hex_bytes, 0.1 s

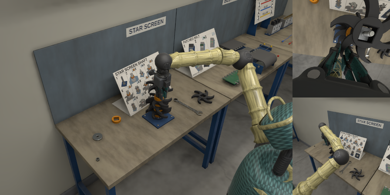R 89 819 1126, 1 99 15, 80 -10 59, 14. Base. Camera 1062, 0 60 80, 100 0 0

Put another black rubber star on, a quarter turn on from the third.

8027F47F98597AE800FFF800800800
